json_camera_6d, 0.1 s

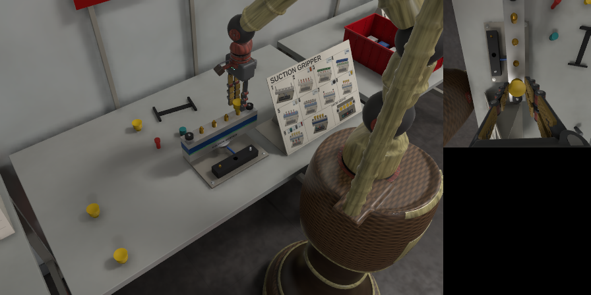R 58 -157 1278, 0 68 74, -60 -59 55, 37. Base. Camera 1018, -1 -69 -72
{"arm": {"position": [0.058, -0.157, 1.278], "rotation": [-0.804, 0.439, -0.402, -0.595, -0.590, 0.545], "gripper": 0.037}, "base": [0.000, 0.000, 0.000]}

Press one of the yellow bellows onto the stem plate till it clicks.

{"arm": {"position": [0.058, -0.157, 1.278], "rotation": [-0.804, 0.439, -0.402, -0.595, -0.592, 0.544], "gripper": 0.058}, "base": [0.000, 0.000, 0.000]}
